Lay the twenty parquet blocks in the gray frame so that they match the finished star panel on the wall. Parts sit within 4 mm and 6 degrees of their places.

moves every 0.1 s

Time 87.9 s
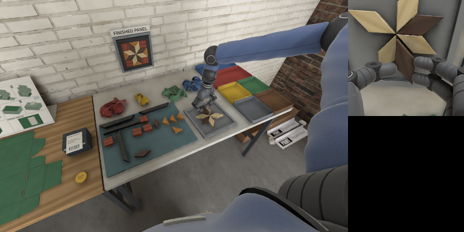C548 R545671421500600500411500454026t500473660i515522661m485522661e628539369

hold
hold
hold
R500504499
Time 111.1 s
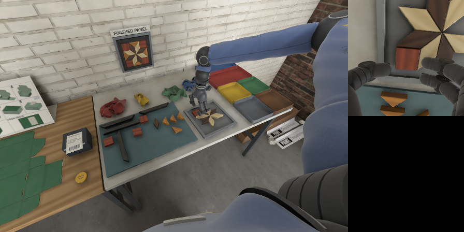C548 R534669418500600501550501414048t500464659i515534661m485535660e623540372

R474481490499482500500
R459489487500472499500t500504500m500495500
R449496484500464499500i500499500m500499500
R445498482500460500500t500505499i500497499m500498499e458493519
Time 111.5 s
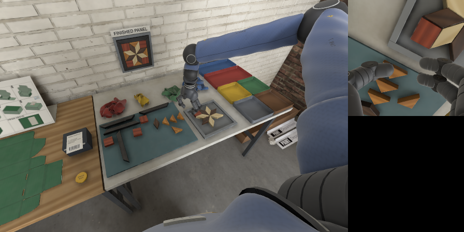C548 R516665412500600500583500444040t500468659i515531660m485530660e611535378

R445499481500459500500t500503500i500497500m500497500e456491518
R445497480500460500500t500503499i500497499m500497499e453492517
R444498480499460500500t500507497i500494498m500493498e450495516
R444500481499460500500t500500499i500499500m500499500e449496514
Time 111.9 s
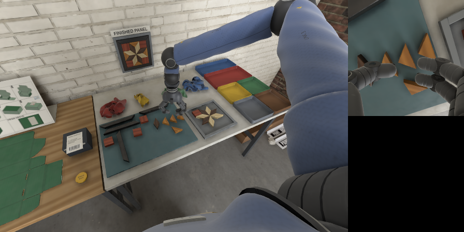C548 R492665404501600500600499503029t500474657i515526658m485526659e590531386

R445501481500461501500t500503499i500496499m500496499e450496511
R448503482500463501500t500496503i500502502m500503502
R459508485500470500500t500498502m500502501
R469513489500478500500
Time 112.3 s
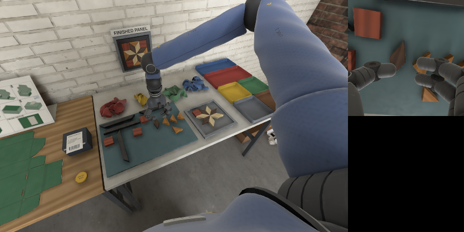C548 R473668397501600500586499551032t500472659i515527660m485527660e568529390

R482513493500487501500t500499500
R491510497500494501500
R498505499500498501500
R500502498
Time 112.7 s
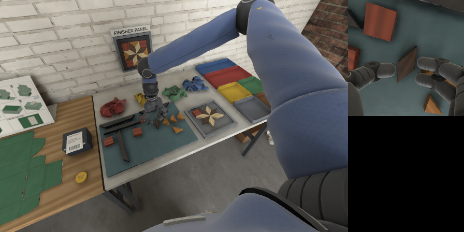C548 R469672396500600500581500559033t500471658i515527660m485527660e563532391

hold
R499499499
hold
hold
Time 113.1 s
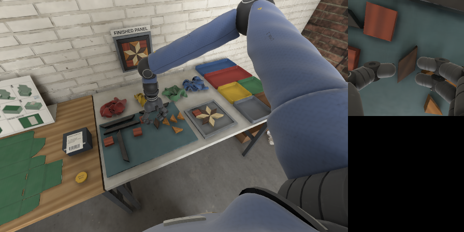C548 R469672396500600500581500559033t500471658i515527660m485527660e563532391

R499504499
R499508499
R500509499
R500508500
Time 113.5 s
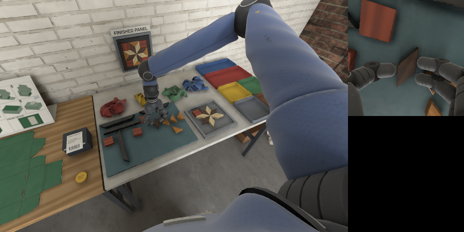C548 R469676396500600500581500559033t500471658i515527660m485527660e562534391

R500505499
hold
hold
R499499499t500505500i500496500m500496500
Ri500495500m500495500
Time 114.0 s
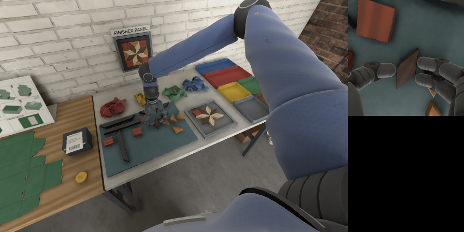C548 R469677396500600500581500558032t500472658i515527660m485527660e562535391

Rt500505500i500495500
R500499499t500498500i500499500m500500501
Rt500502499i500498499m500498499
Rt500502498
Rt500503499i500498499m500497499
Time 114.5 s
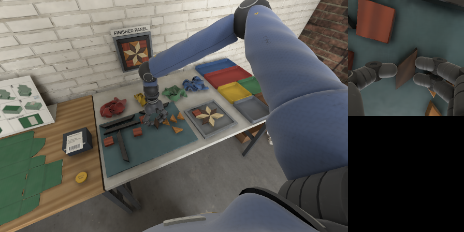C548 R469677396500600500581500558028t500474658i515524660m485524660e562535391

R499496499
R499491499t500503499i500498499
R500487499i500498499
R500485498t500504498i500497499m500497499
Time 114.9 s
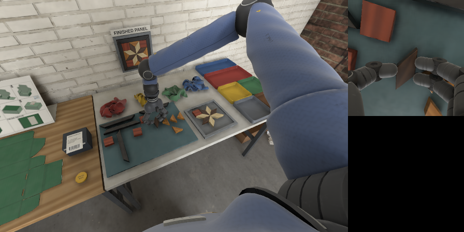C548 R470674396500600500581500558027t500474659i515524660m485524660e563534391

R499486499
R499489500t500505498i500496499m500496499e498492499
R500494499t500506498m500495498e500497500
Rt500506497i500495498e500500500
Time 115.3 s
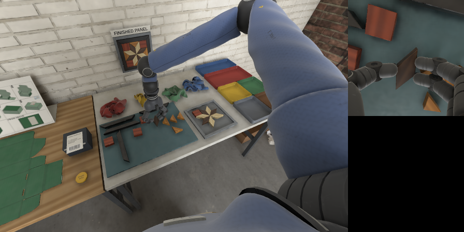C548 R469671396500600500581500558027t500474659i515524660m485524660e563531390

Rt500507497m500494498
hold
Rt500508496i500494498m500493497
hold
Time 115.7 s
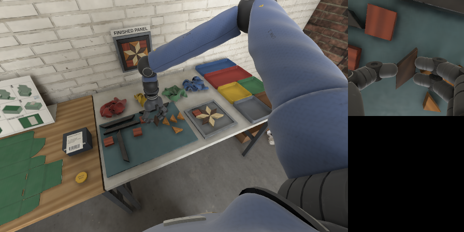C548 R469670396500600500581500558027t500475659i515524660m485524660e563530390

R501496499500502500500t500509496i500493498m500492497
R505492499500506500500
R518489500501514500500t500510495i500492497m500491496
R535487502501525500500
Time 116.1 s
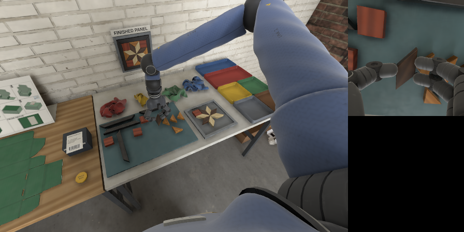C548 R475667397500600500589500545027t500475659i515524661m485524661e568529390

R549488502500535500500t500511494i500491496m500490495
R558492503499541500500
R561497503499543500500t500512494i500490496e561508485
R561499503500544499500e558508483
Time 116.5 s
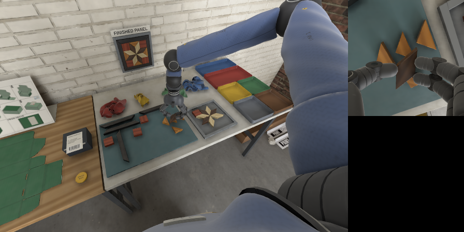C548 R500665399499600500599501485027t500475659i515523661m485524660e594532385

R559499502500543499500t500513493i500489495m500489494e556509480
R559499502500544499500e556511477
R558498502500544499500t500514493m500488495e553510475
R560498502500544499500e555509471
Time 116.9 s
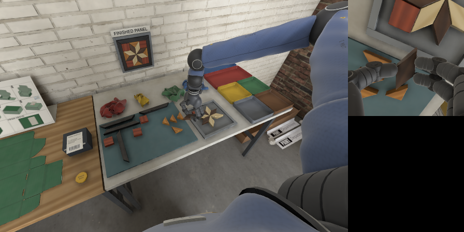C548 R526665400500600500568500426026t500475659i515523661m485524660e618535375

R561498503500543500500t500515492i500488495m500487494e552509468
R562497504500543500500e550509466
R560497504500543499500t500516491i500487494e546509466
R556499503500541499500e539510468
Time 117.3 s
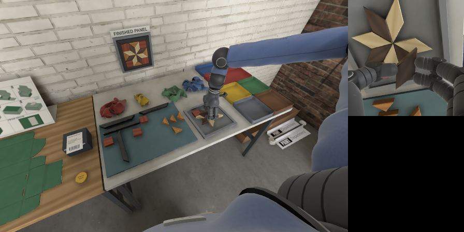C548 R553665403499600500509500400026t500475659i515523661m485524660e641538360

R548504501499536499500e531511473
R537509501500529499500e522510480
R524513500500519499500
R512512499500510499500
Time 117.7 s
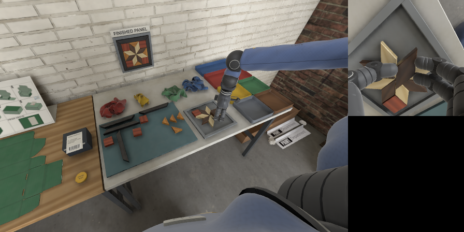C548 R567670404500600499471499404026t500475659i515523661m485524660e651543351

R504508498
R500504498501501500500
hold
hold
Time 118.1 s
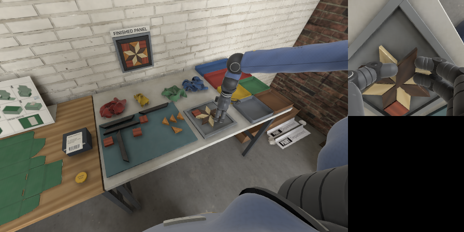C548 R568672403500600500469500405026t500475659i515523661m485524660e652544350

hold
R499504499
R498509499
R498510499
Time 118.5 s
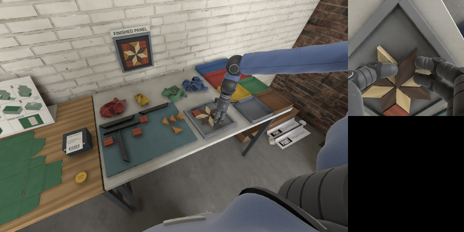C548 R568675403500600500469500405026t500475659i515523661m485524660e651545351

R498507499
R498504499
R498501499
R498500500
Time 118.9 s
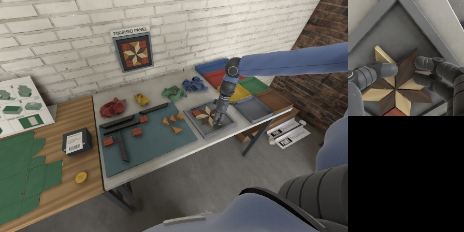C548 R567677404500600500469500405026t500475659i515523661m485524660e651546352

R498500500
R498499499
hold
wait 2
Rt500509496i500493498m500493497
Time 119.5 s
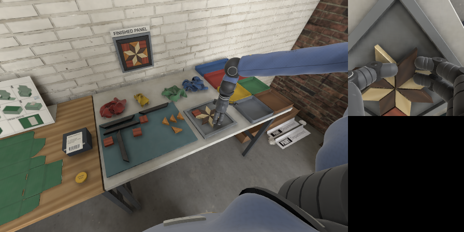C548 R567677404500600500469500405026t500475659i515523661m485524660e650546352

Rt500500499i500499500m500499500
Rt500498500i500502500m500502500
Rt500497500i500503500m500503500
Rt500496500i500505500m500505500
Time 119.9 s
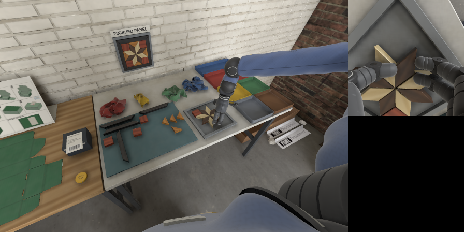C548 R567677404500600500469500405029t500473659i515524661m485525661e650546352

Rm500503500
hold
Ri500500499
Rt500501500
Rt500501500
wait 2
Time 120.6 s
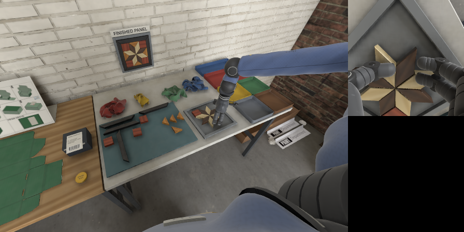C548 R567677404500600500469500405034t500471659i515527660m485528661e650546352

R499489499
R498479499
R495474500500502500500e499489500
R488473501500505500500t500504500i500496500m500496500
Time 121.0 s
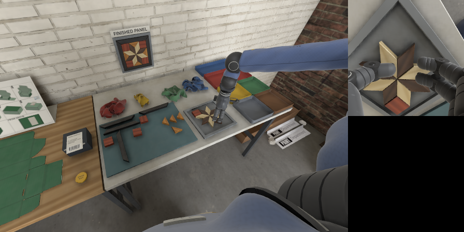C548 R565669404499600500467500406034t500471659i515527660m485528661e651544351

R472480502500511500500t500503498i500497499m500496498
R456489503499517499500t500503500i500497500m500496500
R445494505499521499500t500503499i500497499m500497499
R440496506500522500500t500507497i500494498m500494498e455497535
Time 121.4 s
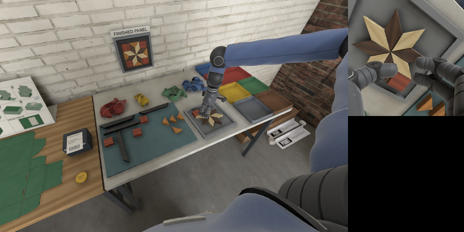C548 R546665406500600500443500418025t500475658i515523660m485523660e639541362

R440498505500523500500t500499500i500499500m500499500e455498533
R440497505500523500500t500498501i500501501m500501501e454502531
R442501504500523501500e453505528
R446506504501521501500t500499501
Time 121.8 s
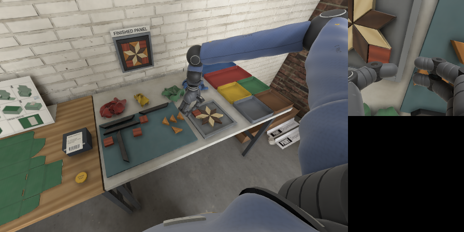C548 R520665408500600500418500442025t500475658i515523660m485523660e618540376

R455511503501517500500m500501500
R466514502500513500500
R480513500500508501500
R491509500501504501500
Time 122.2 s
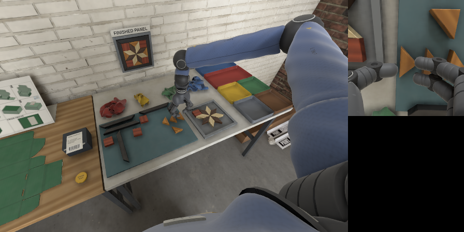C548 R508671409500600499410500457026t500475658i515523660m485523660e604545382

R498505499
R499502499
hold
hold
hold
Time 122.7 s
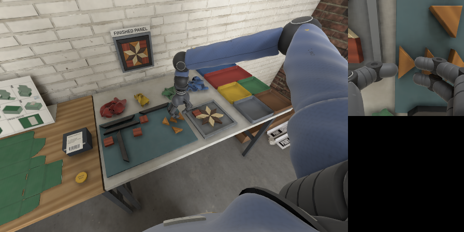C548 R507673409500600500409500458026t500475658i515523660m485523660e603546383

R500503499
R500508499
R500509499
R499508499e499504501
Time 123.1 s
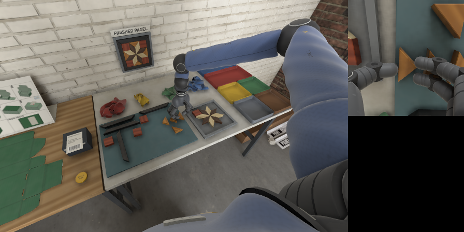C548 R508676410500600500409500458026t500475658i515523660m485523660e603548383

R499504499
R499501499
hold
Rt500505500i500495500m500495500
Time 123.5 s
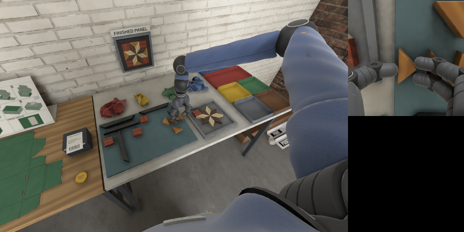C548 R507678410500600500409500457026t500475658i515523660m485523660e603549383

hold
Rt500505500i500495500m500495500
Rt500499500i500495500m500499500
Rt500501499i500498499m500498499
Rt500507496i500494497m500493497
Rt500510495i500493496m500492496
hold
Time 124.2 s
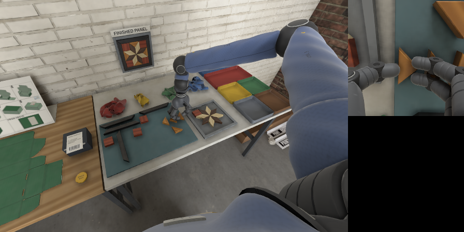C548 R507678410500600500409500457018t500478658i515518660m485519660e603549383

R500497499t500511495i500491496m500490496
R500493499
R500489499t500511494i500491495
R499485499i500490495m500489495
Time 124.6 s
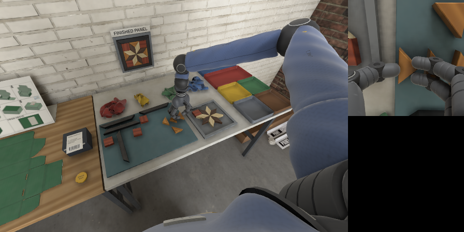C548 R508676410500600500409500457018t500479659i515518661m485519661e603548383

R499485499t500512494
R499487499
R499491499t500512493
Rt500513493i500489494
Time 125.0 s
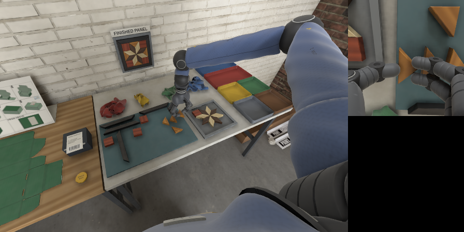C548 R507671410500600500410500457018t500479659i515518661m485519661e604545382

Rm500488494
hold
hold
R505494500t500514492i500488494
R513489501m500487494
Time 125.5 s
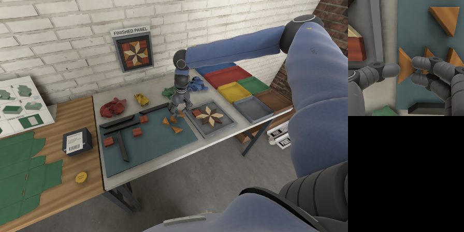C548 R508670410500600500410500457018t500479659i515518661m485519661e605545382

R529487502500499500500e527493488
R545488504t500515491i500488493e537493482
R558490507500499500500m500487493e545496476
R565493509e548499472
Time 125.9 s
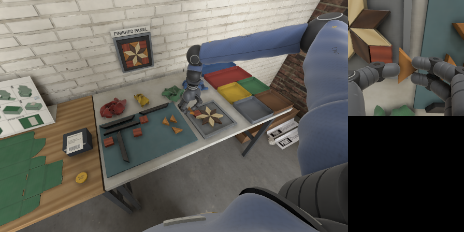C548 R526666412500600500410500456018t500479659i515518661m485519661e620542374

R567495509500499500500e549501469
R565495510e543501470
R565499510500499499500e540503470
R562503509e533505473
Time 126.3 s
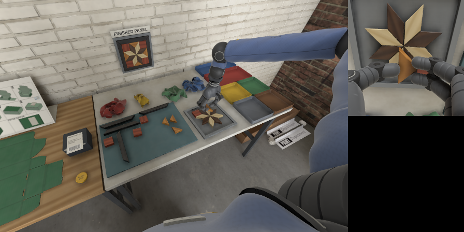C548 R555665418499600500411499455018t500479659i515518661m485519661e640542361

R550508507
R536511505
R520513502500499499500
R509510501
